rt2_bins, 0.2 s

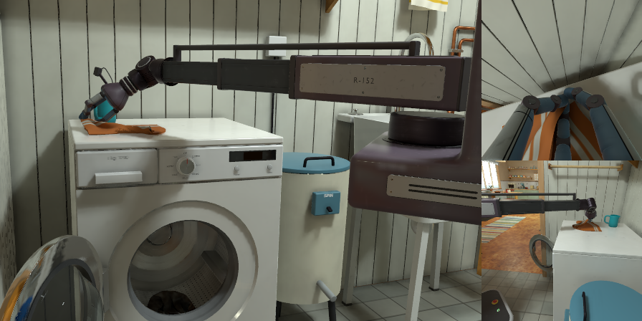R 1040 -180 890, 66 47 -59, 13 -84 -52, 4, tips 0 3 139, 10 6 148, -10 11 149. Camera -2 979 1052, 40 -90 -19, -91 -41 3

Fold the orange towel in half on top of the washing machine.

0 129 124 128 127 128 128 254 128 128 128 128 128 128 128 128 128
